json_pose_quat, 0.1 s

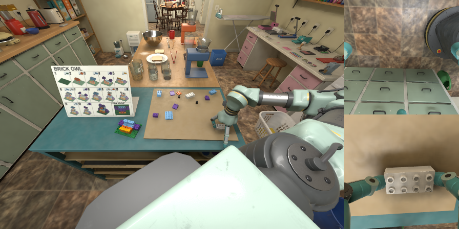R 244 -458 888, 0 0 -100, -93 -37 0, 111, tips 0 -31 145, 40 31 147, -95 55 130. L 358 428 1095, 0 0 -100, 0 -100 0, 142, tips 0 82 147, 71 -41 147, -71 -41 147. Base. Head -32 50. Camera 89 -41 1436, 54 -34 -77, -53 -85 0
{"right": {"position": [0.244, -0.458, 0.888], "rotation": [0.000, -0.829, 0.560, 0.000], "gripper": 0.111, "thumb": [0.000, -0.031, 0.145], "index": [0.040, 0.031, 0.147], "middle": [-0.095, 0.055, 0.130]}, "left": {"position": [0.358, 0.428, 1.095], "rotation": [0.000, 1.000, 0.000, -0.001], "gripper": 0.142, "thumb": [0.000, 0.082, 0.147], "index": [0.071, -0.041, 0.147], "middle": [-0.071, -0.041, 0.147]}, "base": [0.000, 0.000, 0.000], "head": [-0.557, 0.873]}

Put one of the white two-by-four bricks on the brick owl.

{"right": {"position": [0.244, -0.458, 0.887], "rotation": [0.001, -0.829, 0.560, 0.000], "gripper": 0.097, "thumb": [0.000, -0.018, 0.140], "index": [0.026, 0.015, 0.145], "middle": [-0.095, 0.055, 0.129]}, "left": {"position": [0.359, 0.428, 1.095], "rotation": [0.001, 1.000, 0.000, -0.001]}, "head": [-0.556, 0.873]}
